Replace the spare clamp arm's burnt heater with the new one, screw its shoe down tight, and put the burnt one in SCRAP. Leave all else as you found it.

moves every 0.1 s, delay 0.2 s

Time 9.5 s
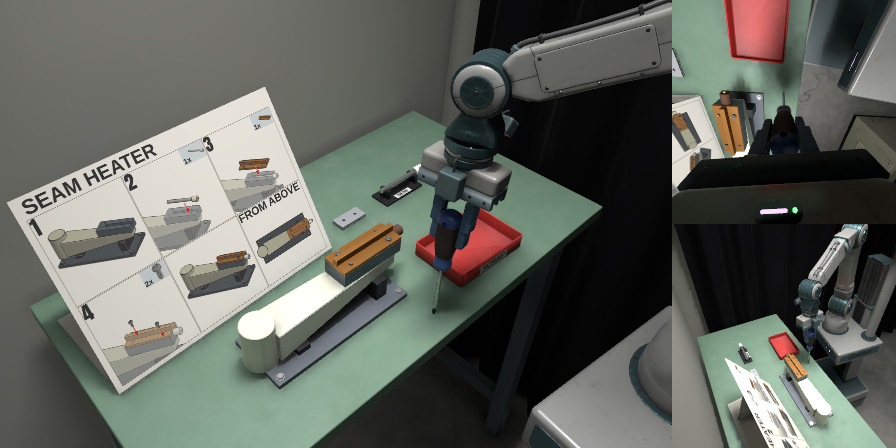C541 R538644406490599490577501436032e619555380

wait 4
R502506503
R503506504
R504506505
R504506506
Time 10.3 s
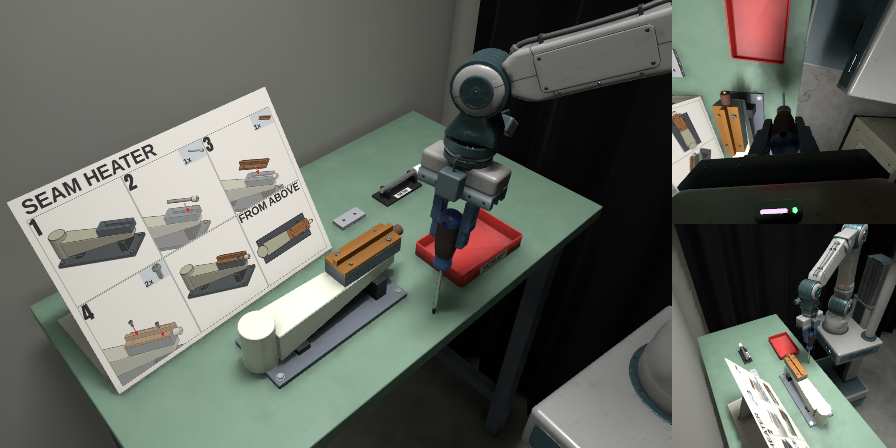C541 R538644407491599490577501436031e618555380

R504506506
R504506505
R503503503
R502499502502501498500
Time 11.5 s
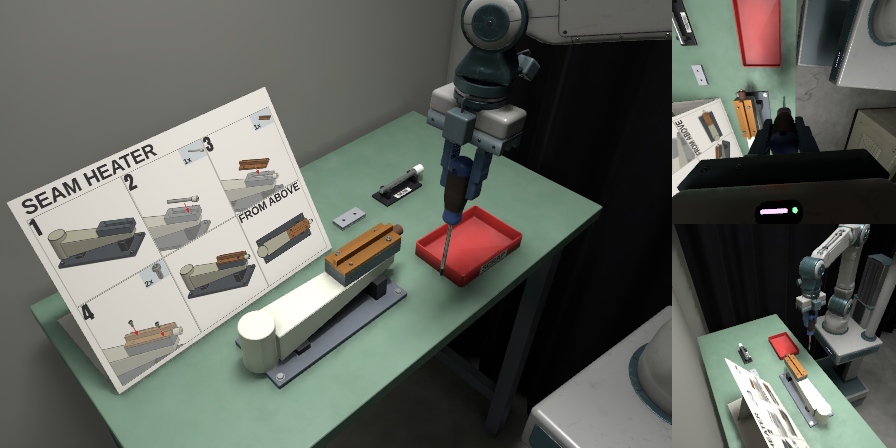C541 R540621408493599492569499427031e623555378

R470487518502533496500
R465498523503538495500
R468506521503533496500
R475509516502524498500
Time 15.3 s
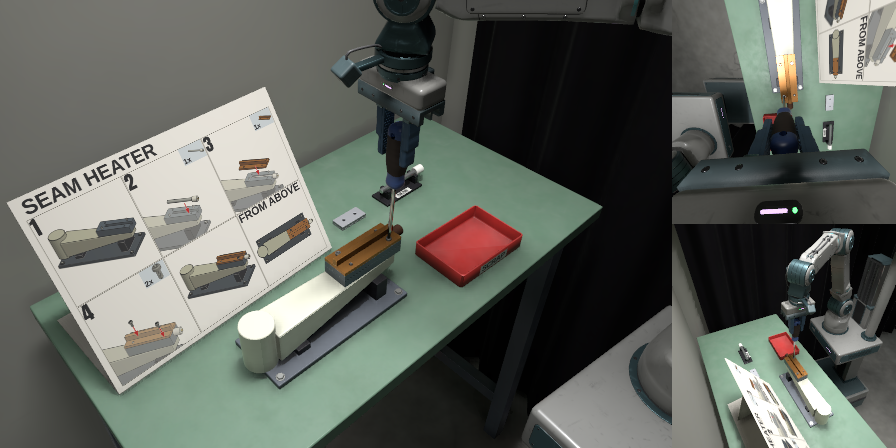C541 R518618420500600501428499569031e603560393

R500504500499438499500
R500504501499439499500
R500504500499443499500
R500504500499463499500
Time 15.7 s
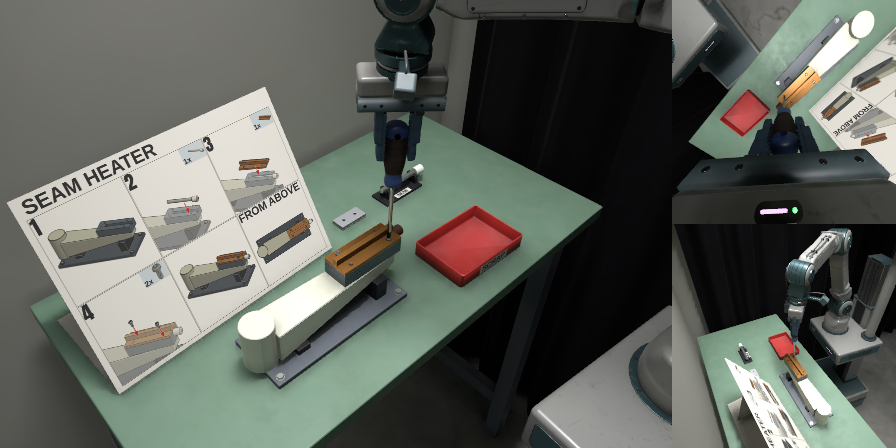C541 R518618420500600501401500487031e603560395

hold
hold
hold
R500500500499487499500
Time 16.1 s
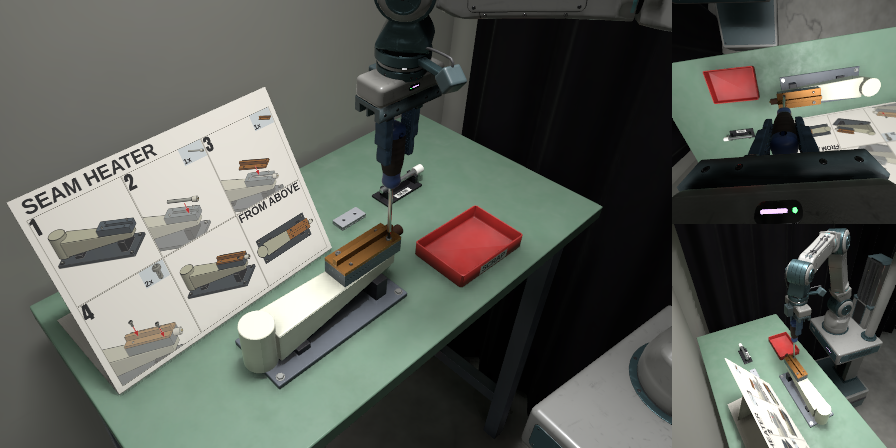C541 R518618420500600501422500437031e604560396

R500497500499481499500
R500496501499507499500
R501497500499540500500
R500499500500557500500
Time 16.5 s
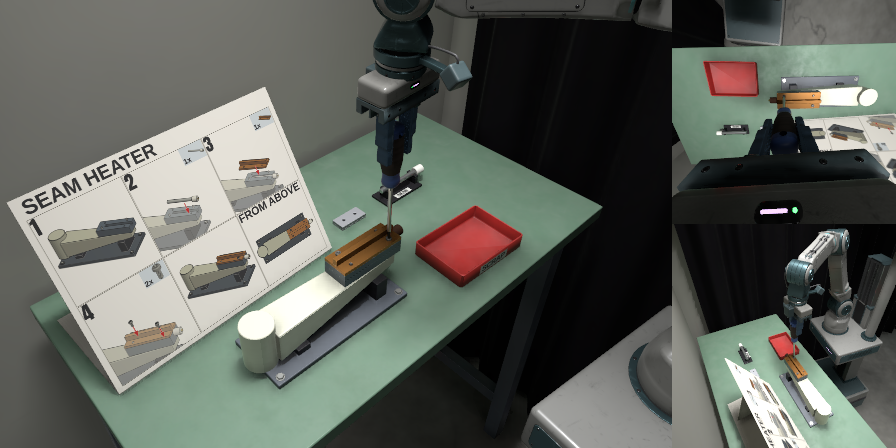C541 R518617420500600501432501427031e603560397

R501500500500561500500
R501500500500561500500
R501500499500560500500
R500500499500560500500
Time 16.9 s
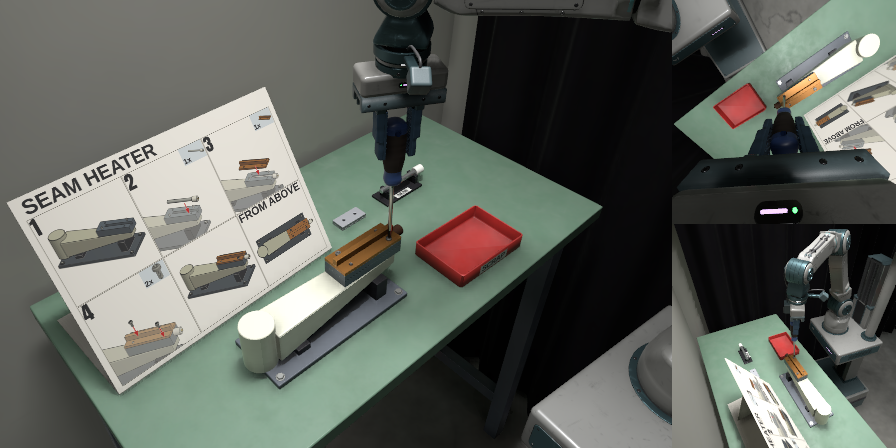C541 R518617420500600500401500489031e603560395

R500500500500561500500
R500500500500561499500
R500500499500561499500
R500500499500561500500
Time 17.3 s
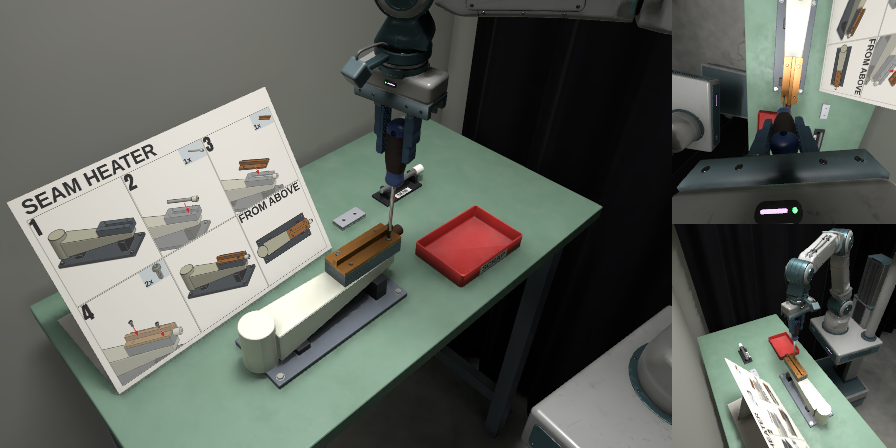C541 R518617420500600500429500570031e603560393

R500499500500561500500
R500499500500561500500
R499500500500561500500
R499500499500561500500
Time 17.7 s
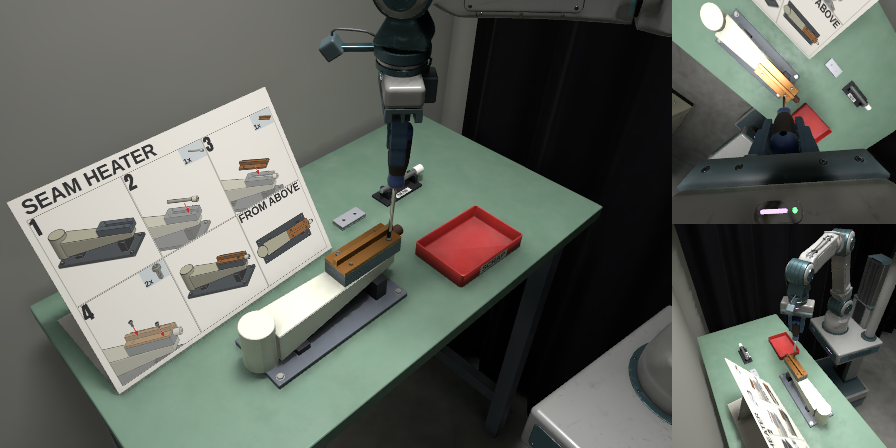C541 R519617420500600500510500599031e602560392

R500499499500561500500
R500499500500561500500
R500499501500561500500
R499500501500561500500
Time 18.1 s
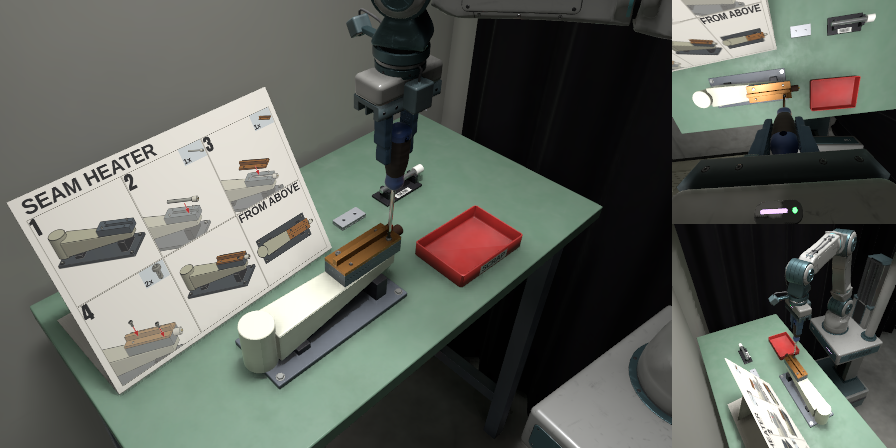C541 R518617419500600500584500554031e601560390

R499500501500561500500
R499500501501561500500
R500500501501559500500
R500504500500549501500
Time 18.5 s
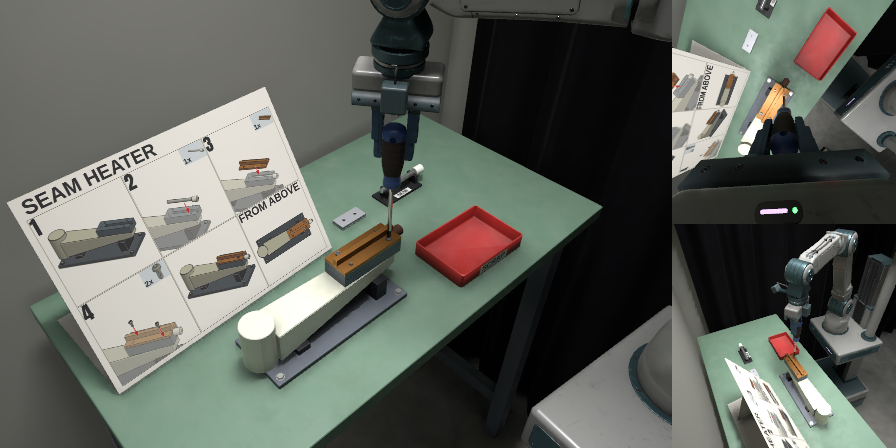C541 R518617420500600500595500468031e600560389

R500506500500532501500
R500505500500495500500
R500504500500459500500
R500504500500442500500
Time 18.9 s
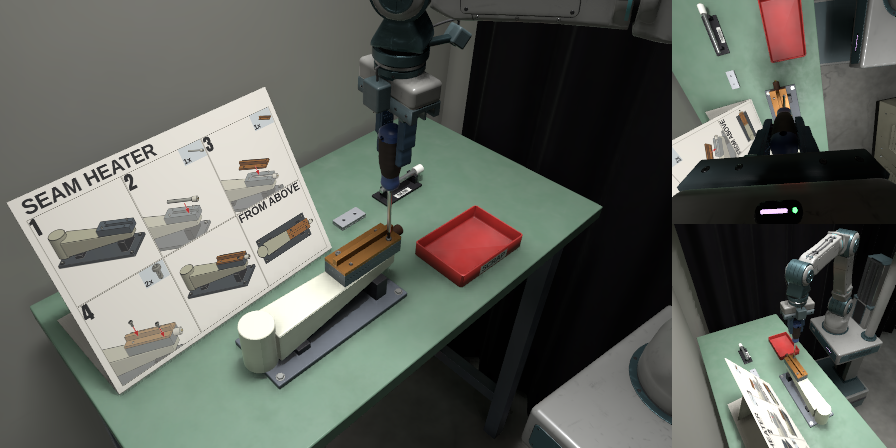C541 R518618420500600501552501415031e600560388

R500504500500438500500
R500503500500437500500
R500503500500437500500
R500503500500438500500
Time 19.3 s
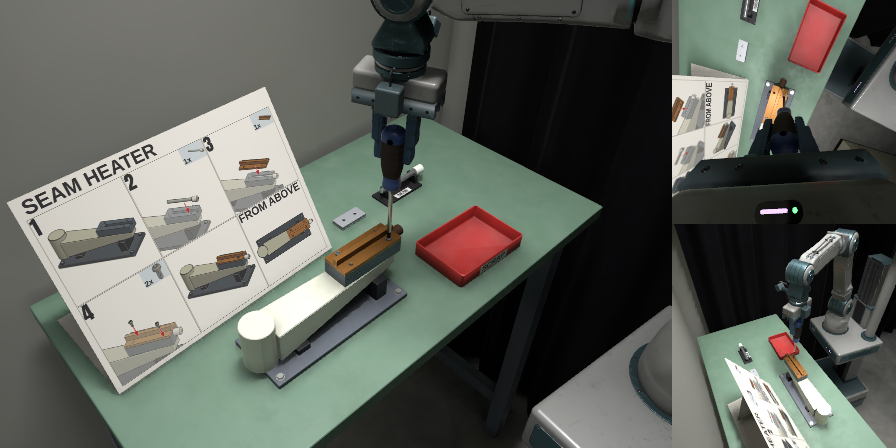C541 R518618419500600500595501469031e600560389

R500503500500438500500
R500503500500438500500
R500503500500437500500
R500503500500437500500
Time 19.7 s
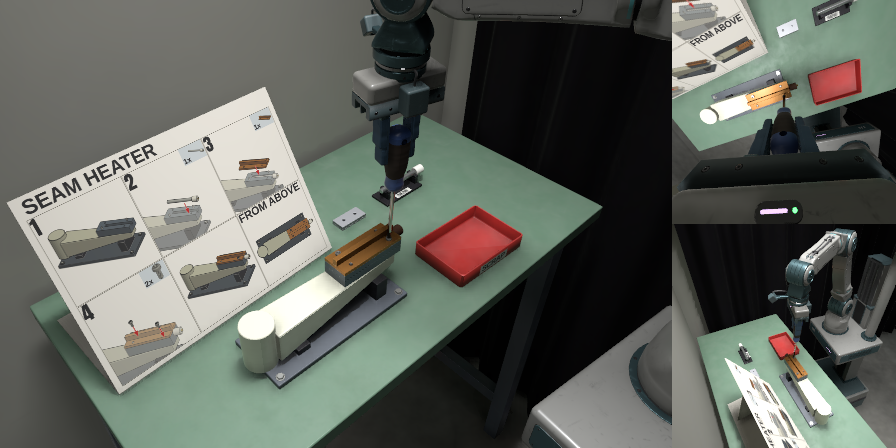C541 R518618420500600500584500555031e601560390

R500503500500438500500
R500503501499438500500
R500504501499437500500
R500504501499437500500
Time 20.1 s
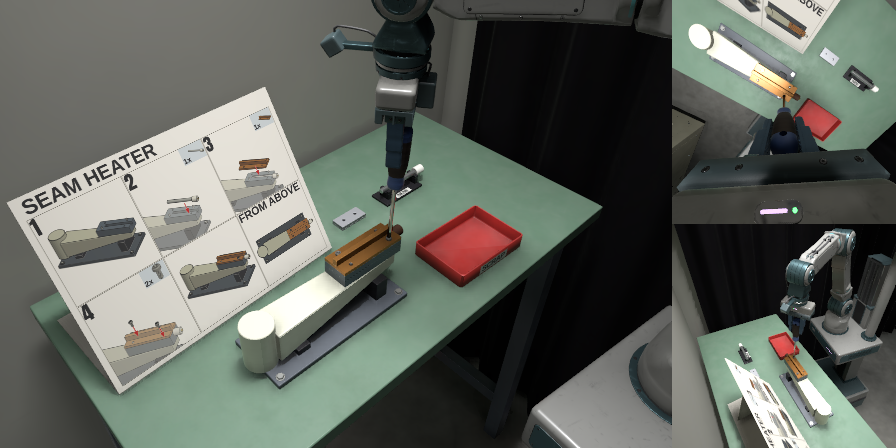C541 R519618420500600500510500600031e602560391

R500504500500438500500
R499504500500438500500
R499504501500438500500
R499504501499437500500
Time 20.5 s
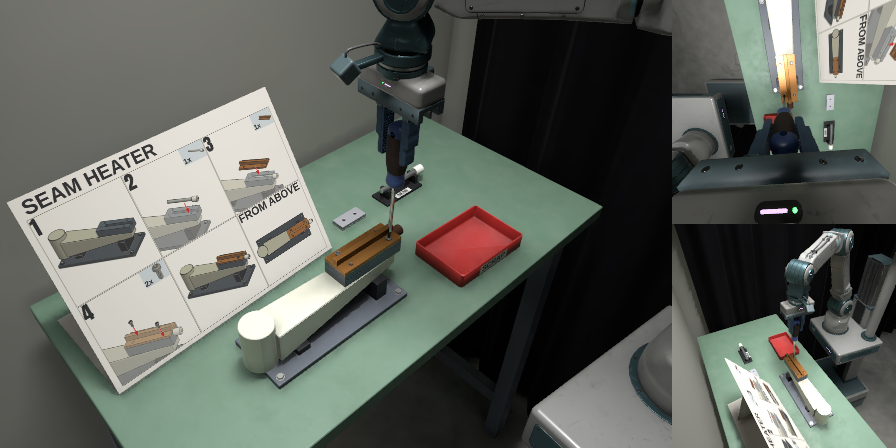C541 R518618420500600500428500570031e602560393

R500504501499437500500
R500504500500438500500
R500504500500442500500
R499504500500462499500
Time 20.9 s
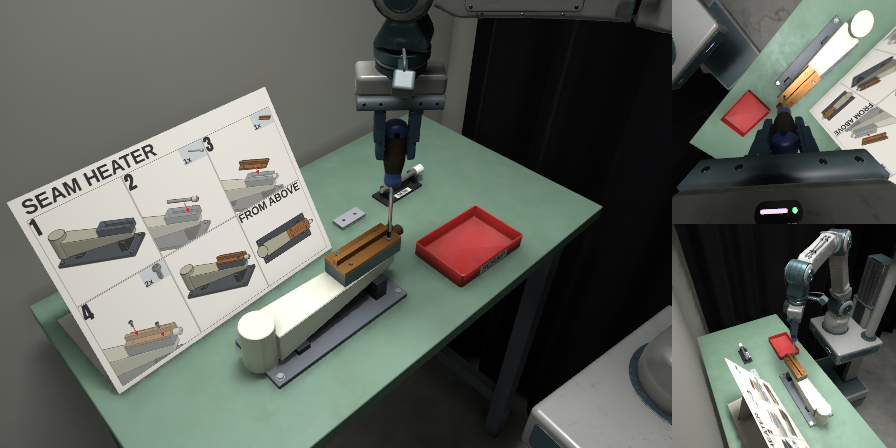C541 R518618420500600500401500488031e603560395

hold
hold
hold
R501500501499486500500
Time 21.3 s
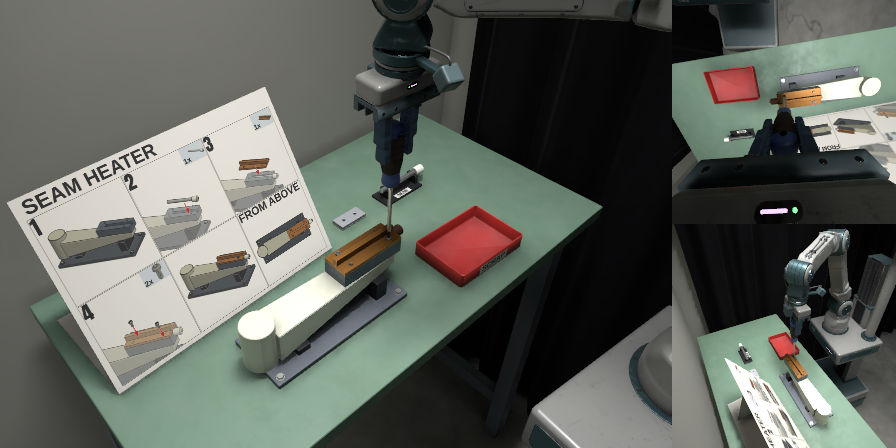C541 R518618420500600501422501438031e603560397

R501497501499480500500
R501497500500506500500
R501498499500540500500
R501499499500557500500
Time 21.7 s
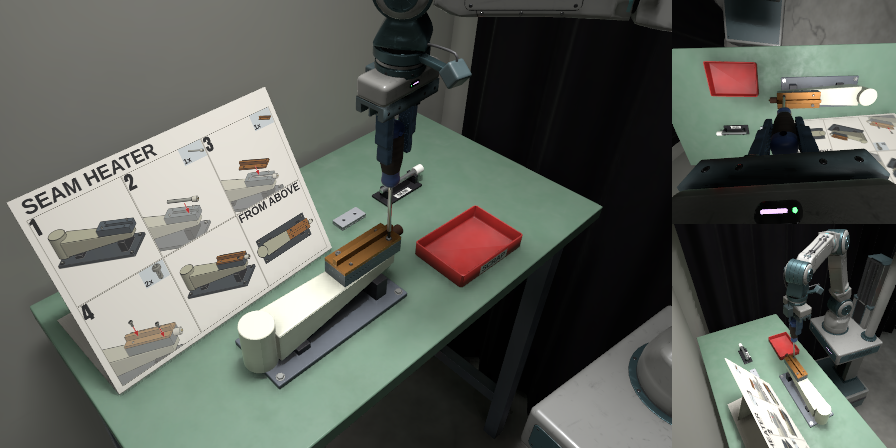C541 R518617420500600500432500427031e603560397

R501499500500560499500
R501499500500561500500
R500500500500561500500
R501499499500561500500
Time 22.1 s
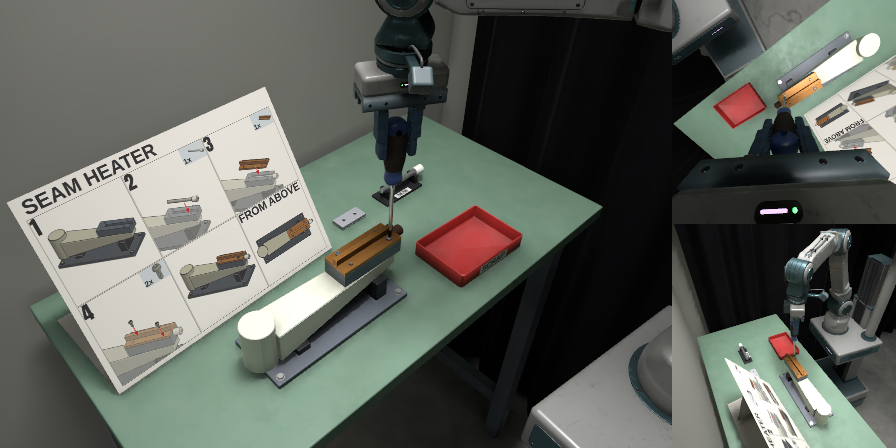C541 R518617420500600500401500489031e603560395

R500499499500561500500
R500500499500561500500
R500500499500561500500
R500499499500561500500
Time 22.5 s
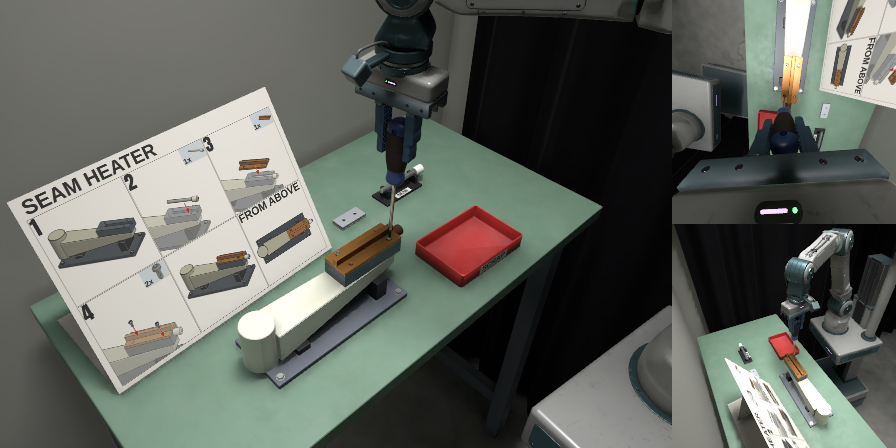C541 R518616420500600500429500571031e603560393

R500499499500561500500
R500500500500561500500
R499500500500561500500
R499500500499561500500
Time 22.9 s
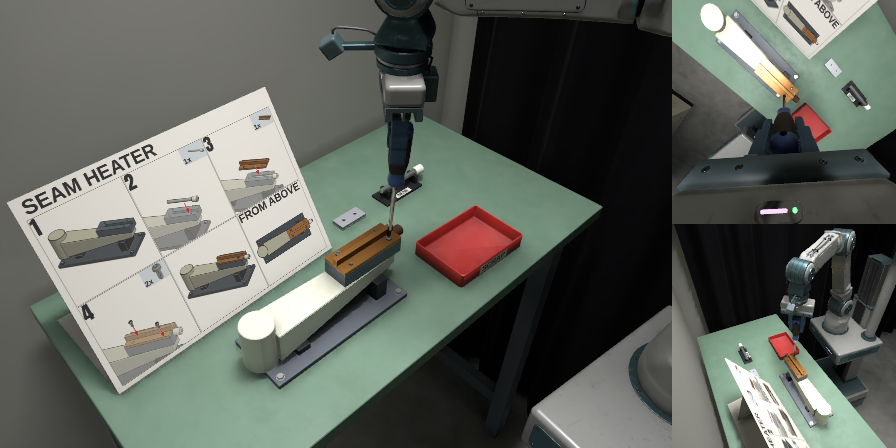C541 R519616420500600500511500599031e602559391

R499500500500561500500
R499500501500561500500
R499500500500561500500
R500500501500561501500
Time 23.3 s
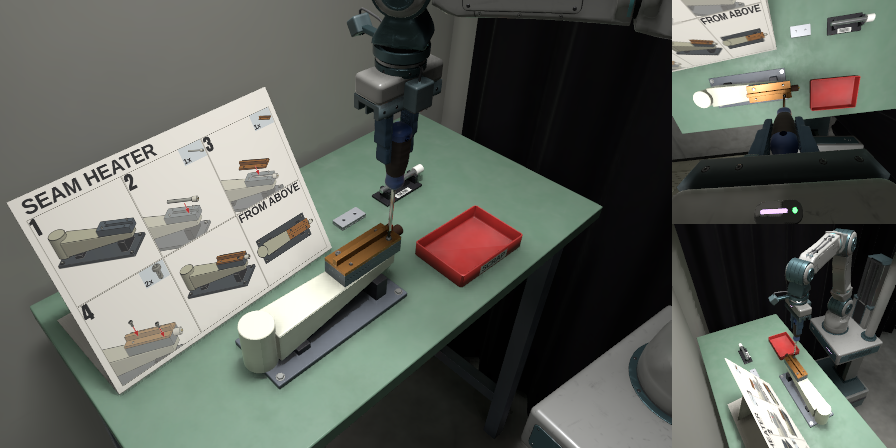C541 R518617420500600500584500554031e601560390

R500499501500561500500
R500499500500561500500
R500500501500559500500
R500503500500548500500
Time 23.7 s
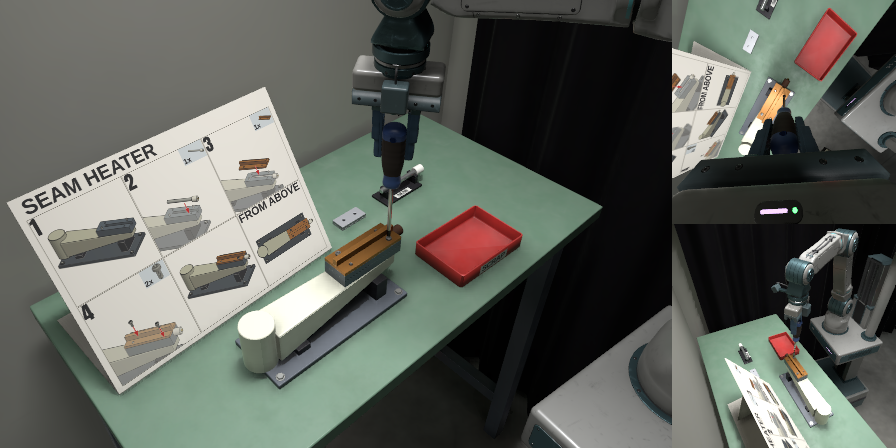C541 R518617420500600500595500468031e600560389

R500506501500531500500
R500505500500495500500
R500504500500460500500
R500503500500442500500
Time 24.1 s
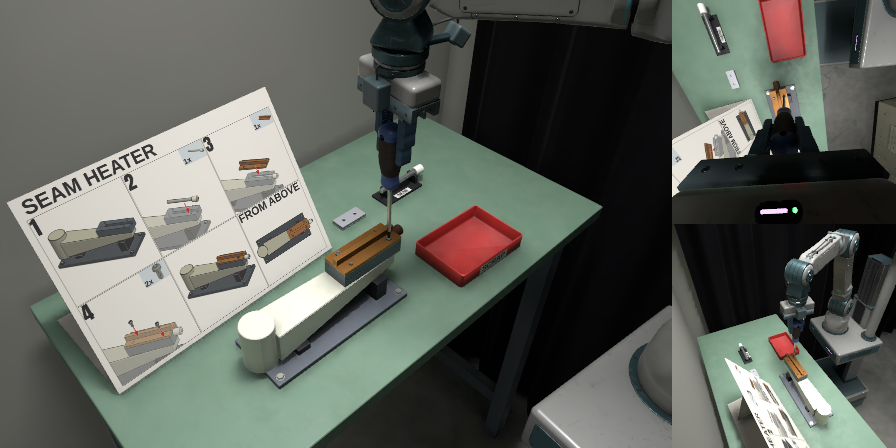C541 R518617420500600500553500415031e600560388

R500503500500438500500
R500503500500438500500
R500503500500438500500
R500503500500438500500
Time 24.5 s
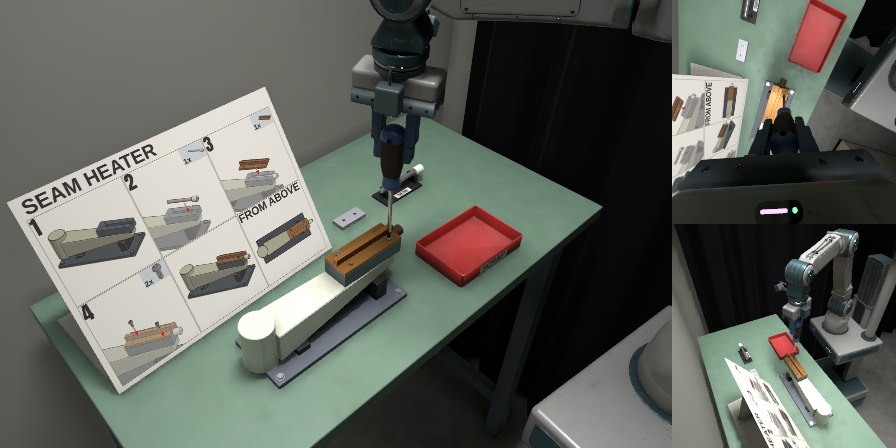C541 R518617420500600500595500469031e600560389

R501503500500438500500
R501503500500438500500
R501503500500438500500
R500503500500438500500
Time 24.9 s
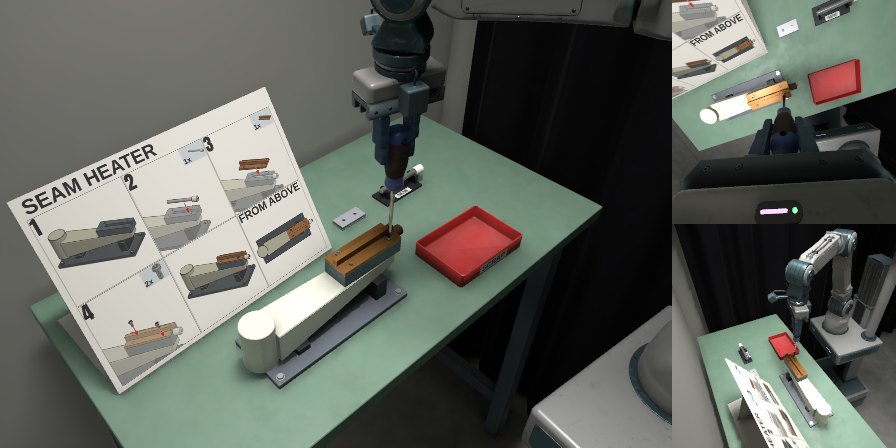C541 R518617420500600500584500555031e601560390

R500503500500437500500
R500503501500437500500
R500503501499438500500
R500503501499438500500
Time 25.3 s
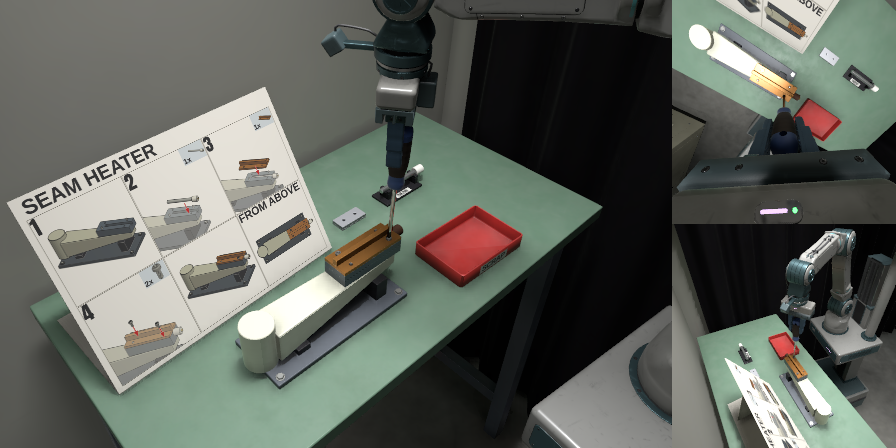C541 R519617420500600500510500600031e602560391

R500503500500438500500
R500503500500438500500
R500503500500438500500
R500503501499437499500
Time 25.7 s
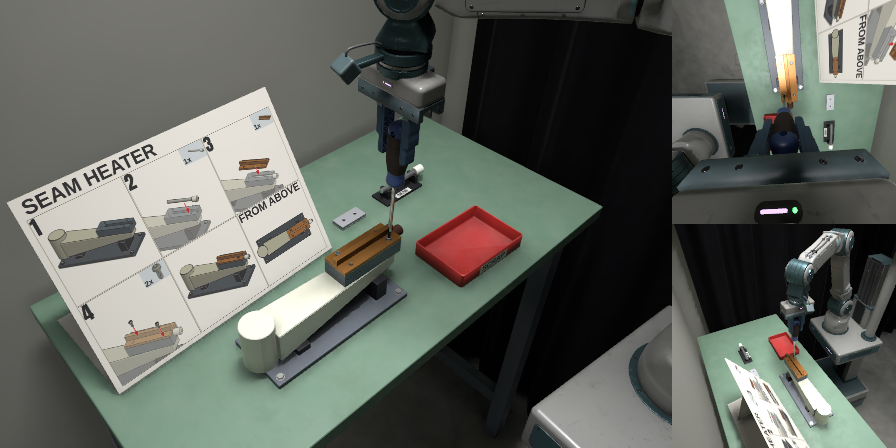C541 R518617420500600500428500570031e603560393

R500503501500437499500
R500503501500438499500
R500503501500442499500
R500503501500463499500
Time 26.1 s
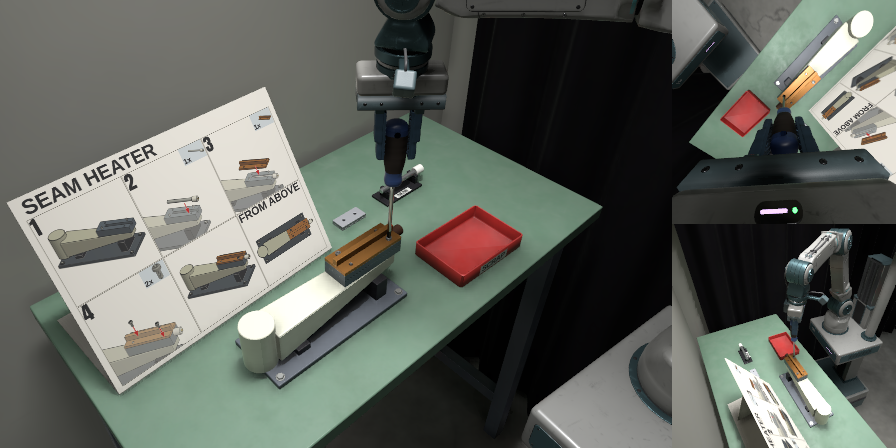C541 R518617420500600500401500487031e603560395

R500503500500485499500
R501503500
hold
R501503501499497499500
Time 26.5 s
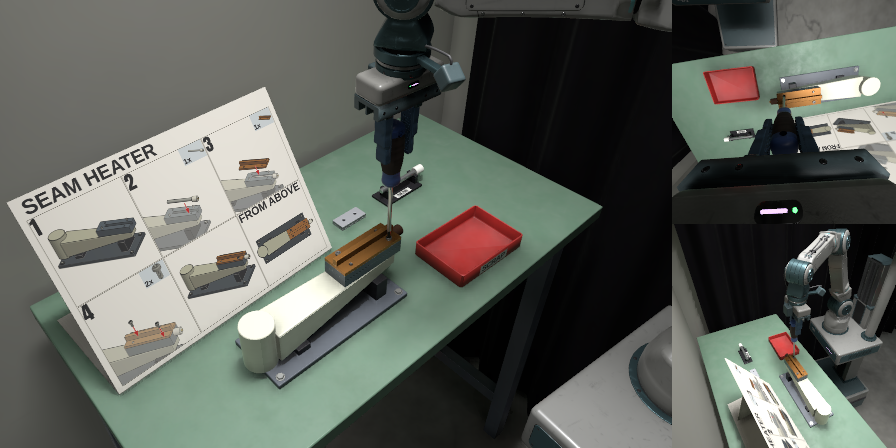C541 R518617420500600500422500438031e603560396

R500500501500487499500
R500497500500482499500
R501496500500507500500
R502497500500540500500
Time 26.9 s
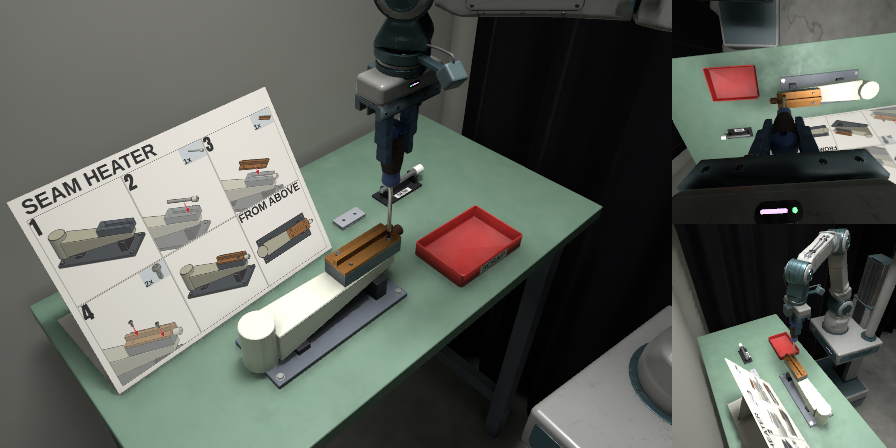C541 R518617420500600500427500432031e603560397

R501499499500557500500
R500500499500560500500
R500500499500561500500
R501500500500561500500
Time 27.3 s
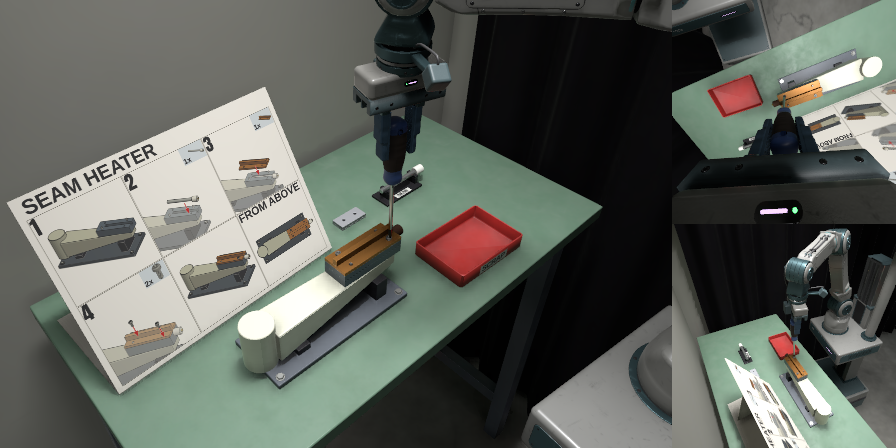C541 R518616420500600500406500467031e603560395

R500500500500561500500
R500499500500561500500
R500499499500561500500
R500499499500561500500
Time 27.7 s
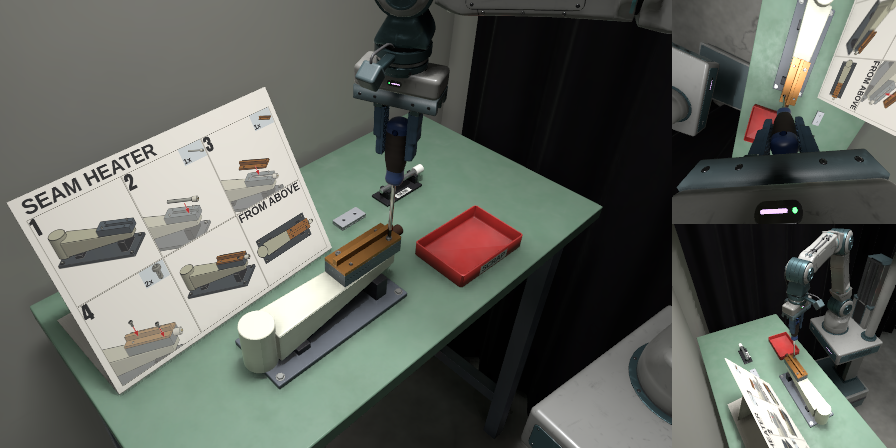C541 R518617420500600500410500543031e603560393

R500500499500561500500
R500500499500561500500
R500500500500561500500
R499500500500561500500
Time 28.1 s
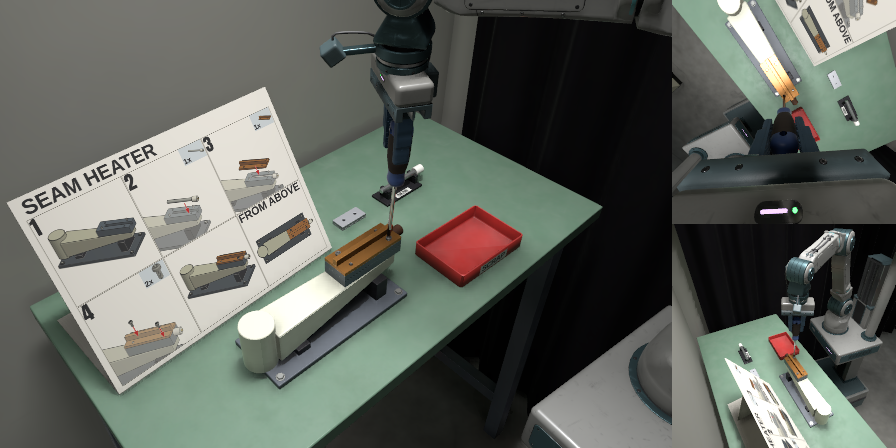C541 R518616420500600500488500599031e602560392

R499500500500561500500
R499500500500561500500
R500499500500561501500
R500499500500561501500
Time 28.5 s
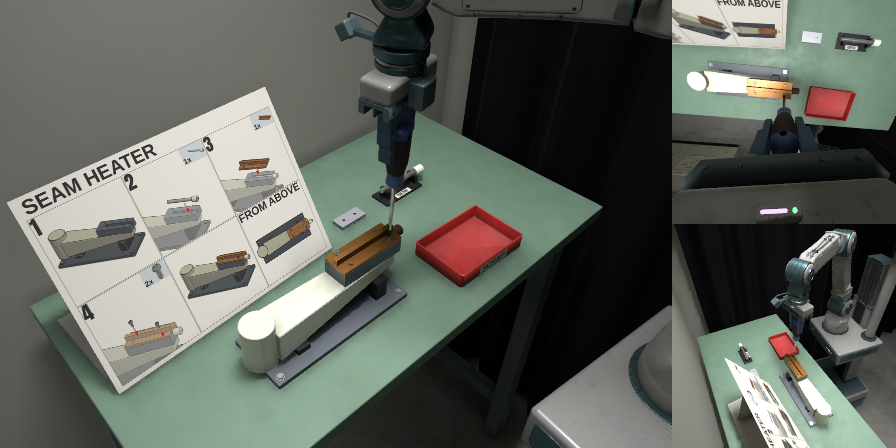C541 R518617420500600500570500571031e601560390

R500499501500561500500
R500500501500561500500
R499500501500561500500
R500500501500559500500
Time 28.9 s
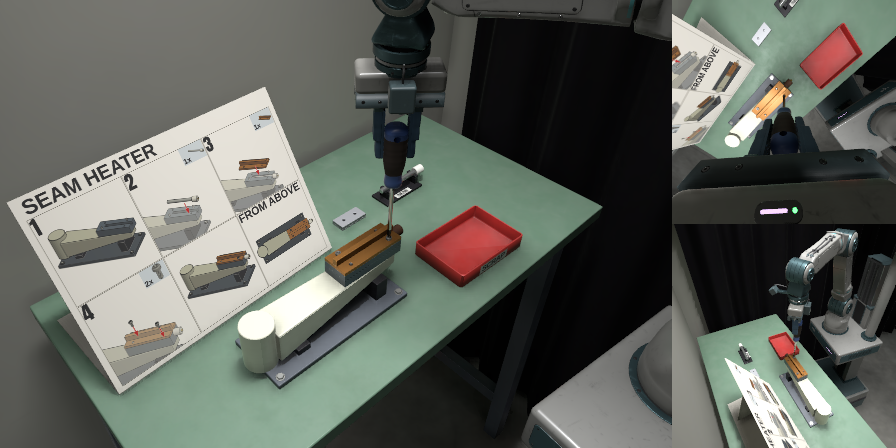C541 R518616420500600500599500490031e600560389

R500503501500549500500
R500507500500531500500
R500505500500495500500
R500505500501460500500
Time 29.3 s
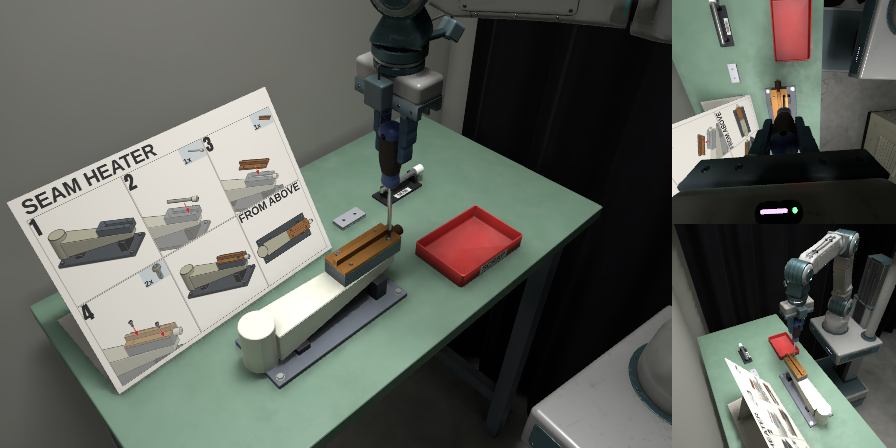C541 R518617420500600500560500420031e600560388

R500504500500442500500
R500504500500438500500
R500504500500438500500
R501504500500438500500
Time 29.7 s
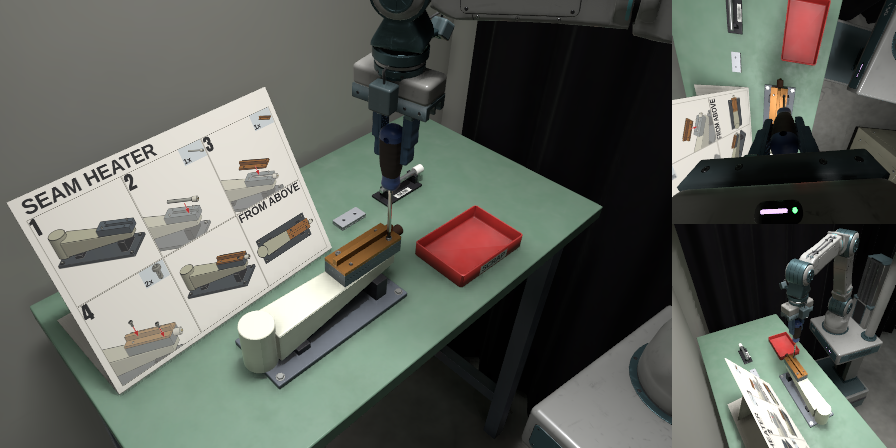C541 R518617420500600500586501449031e600560388

R501504500500437500500
R501504500500437500500
R501504500500438500500
R501504500500438500500
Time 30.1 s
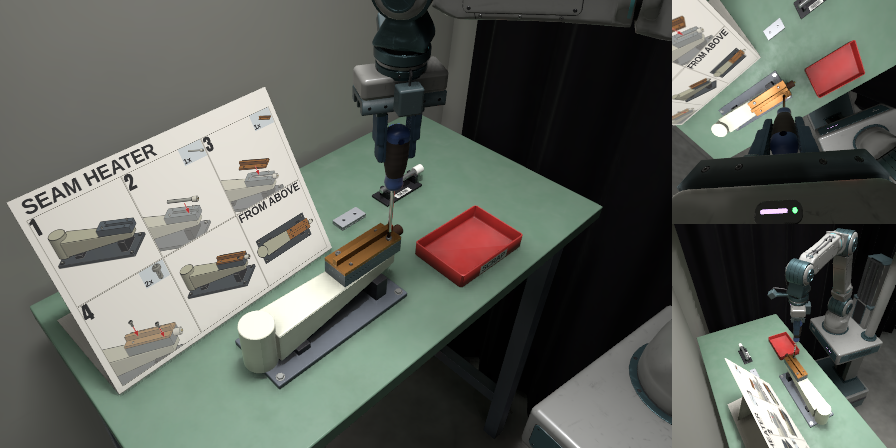C541 R519617420499600500594501535031e601560389

R500504500500437500500
R500504500500437499500
R500504500500438499500
R500504500500438500500
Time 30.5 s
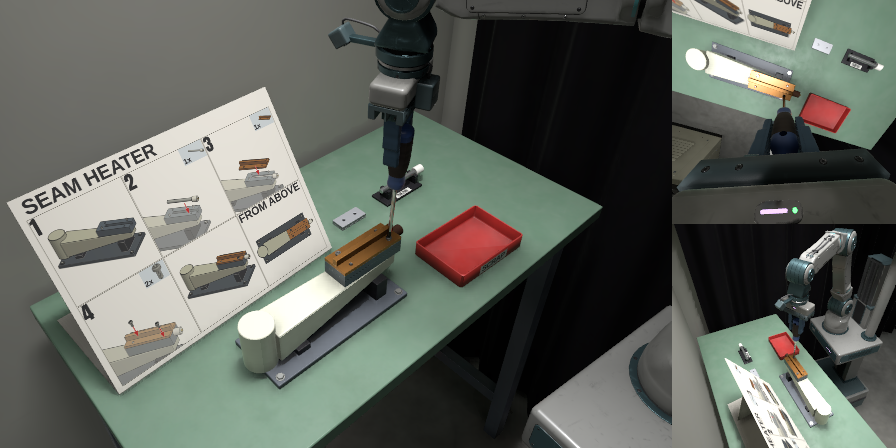C541 R519617420499600500531500595031e602559391

R500504500499437500500
R500504500499437499500
R500504500500438499500
R500504501499438499500
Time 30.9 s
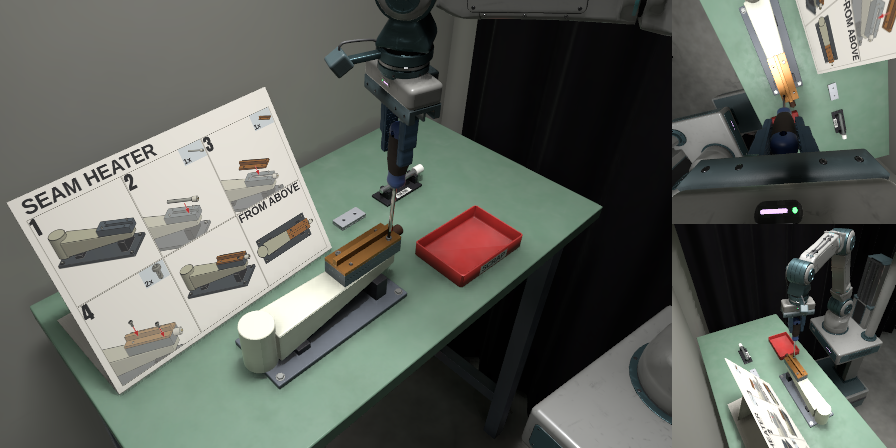C541 R519617420499600500446499584031e603559392

R500504501499438499500
R499503501499437499500
R500503500500437499500
R500503500500442499500
